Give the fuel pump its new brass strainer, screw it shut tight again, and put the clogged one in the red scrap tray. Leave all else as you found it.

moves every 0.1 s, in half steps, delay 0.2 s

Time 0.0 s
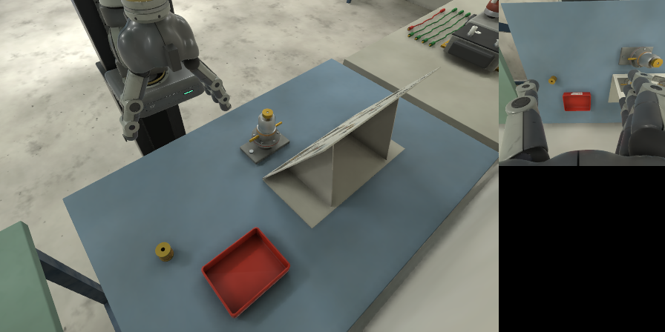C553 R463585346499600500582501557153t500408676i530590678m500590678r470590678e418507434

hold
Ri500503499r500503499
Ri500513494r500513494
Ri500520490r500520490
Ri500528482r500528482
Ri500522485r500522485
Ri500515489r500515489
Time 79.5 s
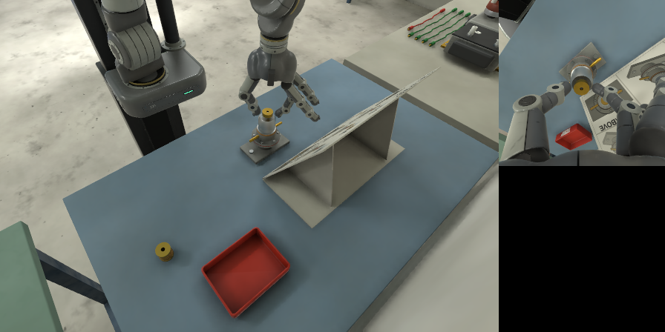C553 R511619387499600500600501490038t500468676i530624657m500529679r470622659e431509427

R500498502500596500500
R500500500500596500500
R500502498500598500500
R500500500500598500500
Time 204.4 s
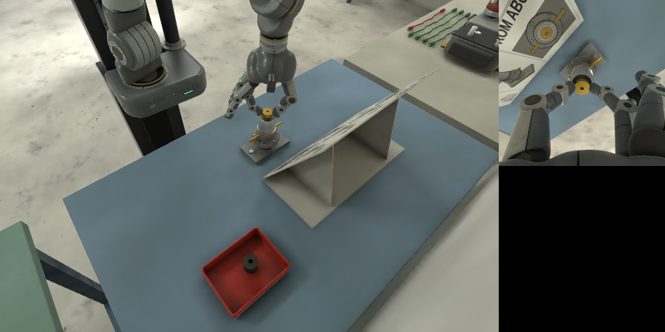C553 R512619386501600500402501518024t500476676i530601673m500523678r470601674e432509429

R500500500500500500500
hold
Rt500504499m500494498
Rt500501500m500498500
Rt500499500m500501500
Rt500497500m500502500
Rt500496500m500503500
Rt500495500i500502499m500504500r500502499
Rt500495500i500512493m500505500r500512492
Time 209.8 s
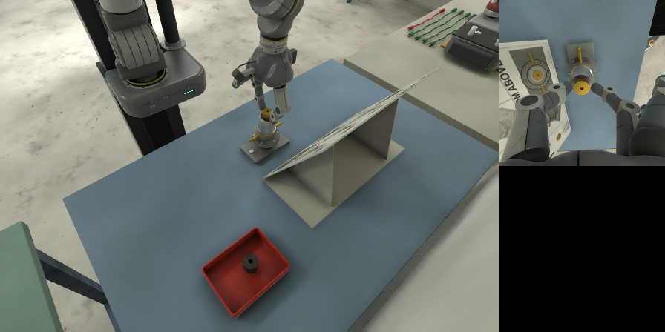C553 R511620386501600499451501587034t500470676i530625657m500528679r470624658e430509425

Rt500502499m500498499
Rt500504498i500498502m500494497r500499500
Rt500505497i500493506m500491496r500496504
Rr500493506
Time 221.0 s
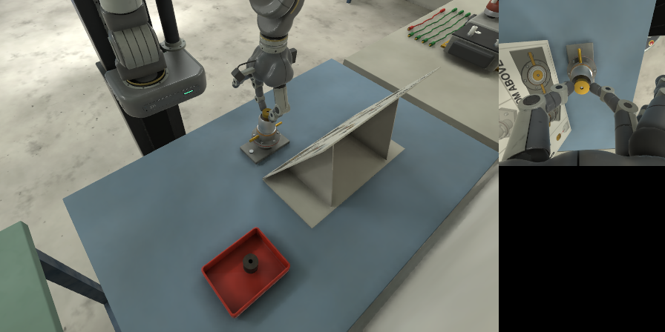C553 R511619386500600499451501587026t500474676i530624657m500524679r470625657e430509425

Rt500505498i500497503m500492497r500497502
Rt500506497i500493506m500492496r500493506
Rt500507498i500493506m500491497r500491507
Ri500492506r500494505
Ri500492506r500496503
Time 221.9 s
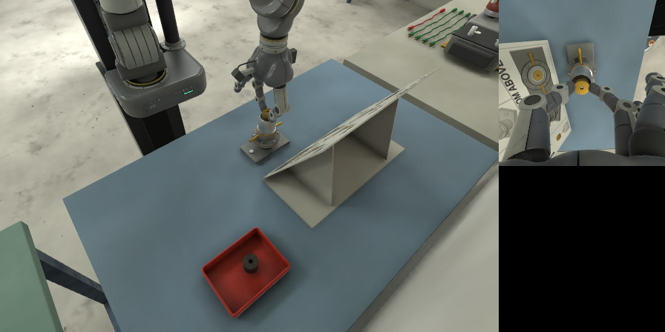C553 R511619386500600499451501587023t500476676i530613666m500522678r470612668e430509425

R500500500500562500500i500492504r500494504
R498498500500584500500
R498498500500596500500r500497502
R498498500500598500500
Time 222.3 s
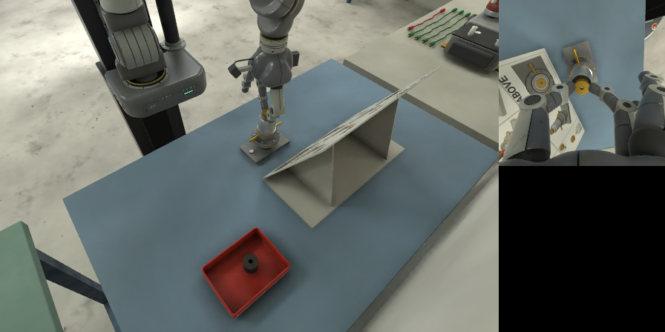C553 R511619386500600499476501597023t500476676i530604672m500522678r470609669e430509425

R498498500500598500500
R500498500500598500500
R500498500500598500500
R500498500500598500500
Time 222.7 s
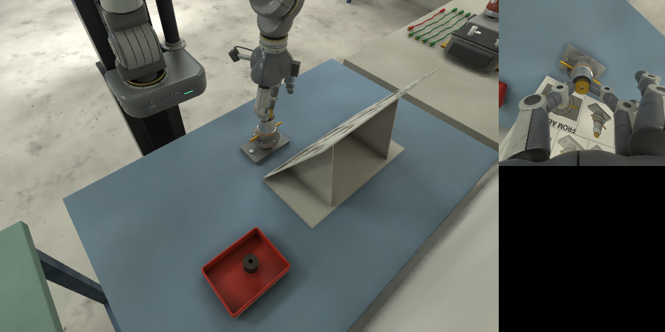C553 R511619386500600499540501592023t500476676i530600673m500522678r470606671e430509426

R500498502500596500500
R500498502500596500500
R500500502500598500500
R500500502500598500500
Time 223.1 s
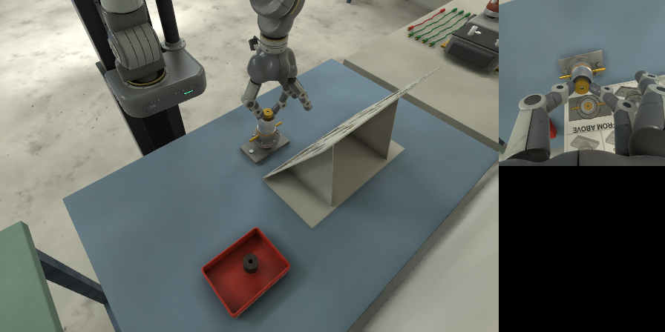C553 R511619387499600500592501539024t500476676i530600673m500522678r470606671e431509426

R500498500500596498500
R500498500500596498500
R500500502500598500500
R502500500500598500500
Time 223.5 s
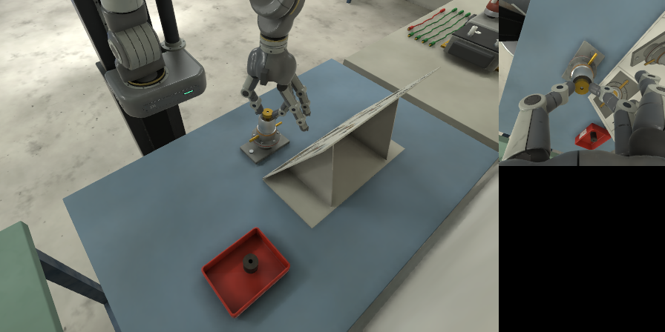C553 R511619387499600500590501457024t500476676i530600673m500522678r470606671e431509427

R502500500500598500500
R502500500500596500500
R500500500500596500500
R500500500500598500500
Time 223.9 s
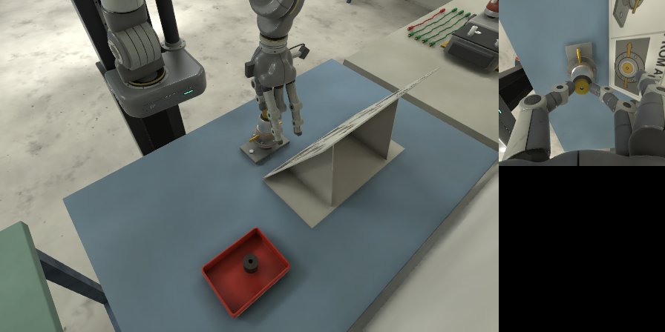C553 R511619387500600501545501411023t500476676i530600673m500522678r470606671e431509427

R500500500500598500500
R500500500500598500500
R500500500500596500500
R500500498500596500500
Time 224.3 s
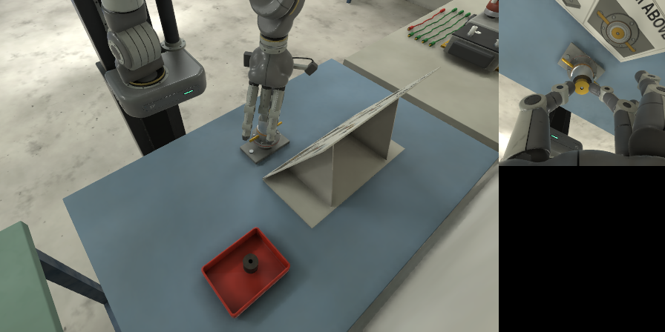C553 R511619387500600501463501407023t500476676i530600673m500522678r470606671e432509428

R500500498498598500500
R500500500498598500500
R500500500500598500500
R500500500500588500500
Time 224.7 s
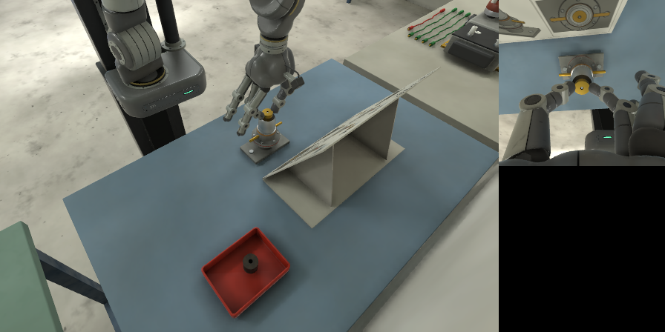C553 R512620387500600500410501457023t500476676i530600673m500522678r470606671e432509428

R500500500500570500500
R500500500500546500500
R500500500500520500500
hold
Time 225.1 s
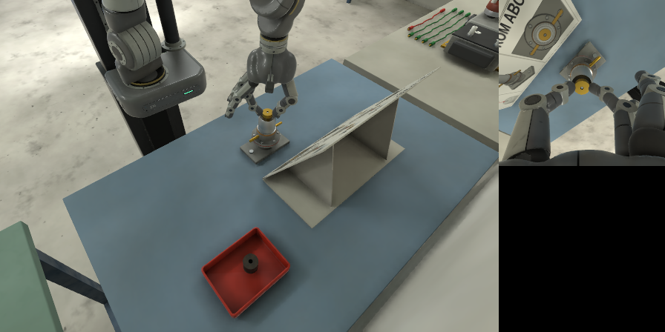C553 R511620386501600500402501522023t500476676i530600673m500522678r470606671e432509429

hold
Rt500505499m500493498
Rt500502499m500497499
Rt500499500m500501500
Rt500498500m500502500
Rt500497500m500503500
Rt500496500m500504500
Rt500494500i500511494m500505500r500508494
Ri500517489r500512491
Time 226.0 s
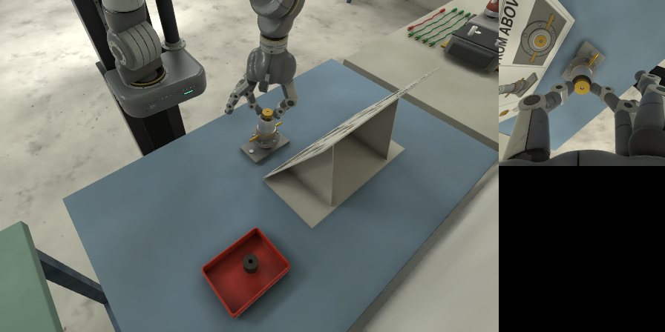C553 R511619386501600500405501530028t500474676i530600673m500525679r470606671e432509429

Rt500497499i500519488r500513491
Ri500514490r500512491
Ri500508494m500500499r500508494
Ri500505496
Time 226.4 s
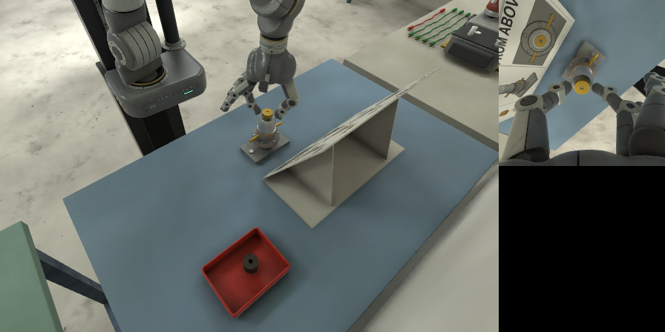C553 R511620386501600500405501530037t500469676i530615665m500529679r470616664e432509429

R498500500500498500500r500502498
R498500500500480500500i500502498
R500500500500458500500
R500500500500434500500r500503497
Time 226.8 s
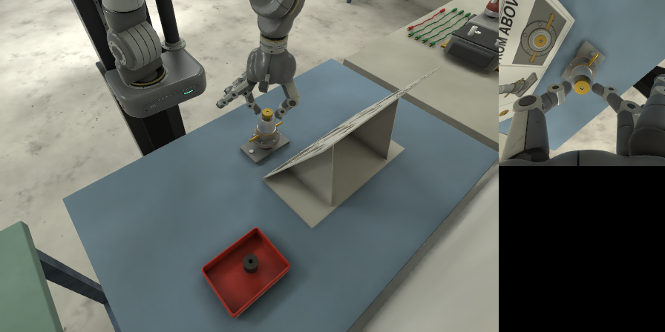C553 R511620386500600500404500529037t500469676i530624657m500529678r470623659e432509429

R500500500500416500500
R500498500500408500500
R500498500500406500500
R500500500500404500500
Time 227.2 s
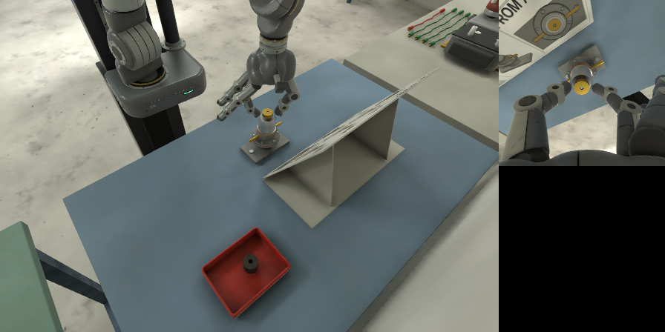C553 R511620387500600500402500482037t500468675i530624657m500529678r470622659e432509429

R500500500500404500500r500504496
R500500500500406500500
R500500500502406500500
R500500500502406500500
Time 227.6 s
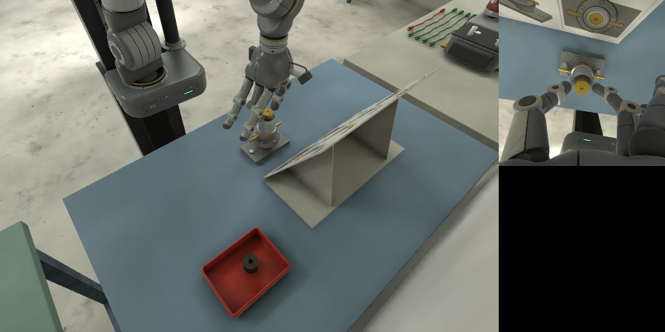C553 R511619387500600500439500421038t500468675i530624657m500529678r470622659e432509428

R500500498500406500500
R500500500500406500500
R500500502500406500500
R500498500500406500500
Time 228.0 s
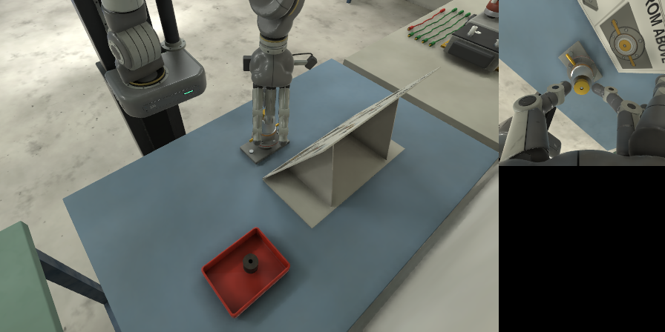C553 R511620387500600501498501400038t500468675i530624657m500529678r470622659e432509428

R500498500500404500500
R500498500500406500500
R498500500500406500500
R498500500500404500500
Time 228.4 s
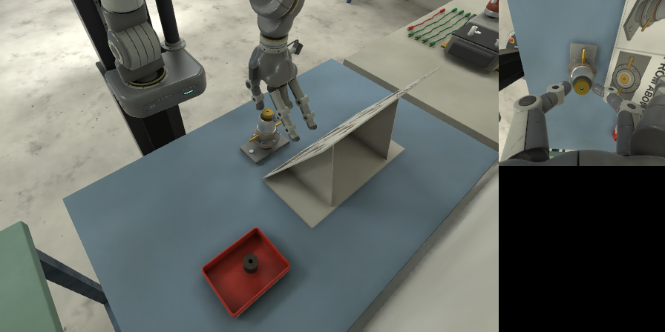C553 R511619387500600500573501431038t500468675i530624657m500529678r470622659e431509427

R500500498500404500500
R500500500500406500500
R500500500500406500500
R500500500500406500500
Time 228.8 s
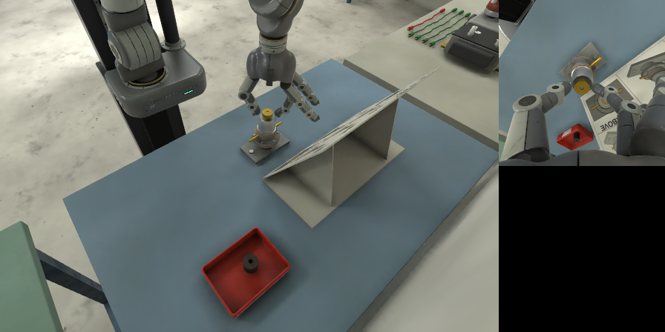C553 R511619387500600500600500498038t500468675i530624657m500529678r470622659e431509427

R500500500500406500500
R500500500500408500500
R500500498502426498500
R500502498506452496500
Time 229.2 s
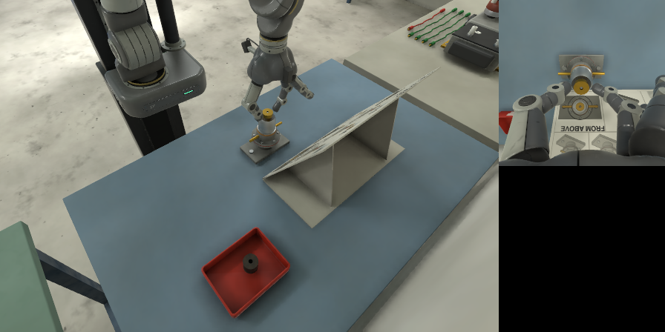C553 R511619387500600500582500558038t500468675i530624657m500529678r470622659e431509426

R498504498508466496500
R498504498508470496500
R500502498508476498500
R500500498508482498500e501502480
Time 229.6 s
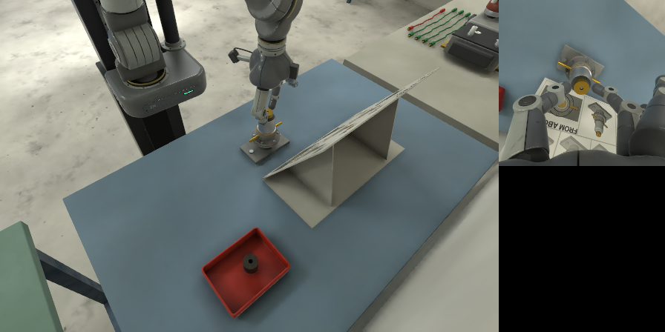C553 R511620386502600503541496591038t500468675i530624657m500529678r470622659e430509425

R500500500506488498500
R498500500502496500500
R500500502
hold
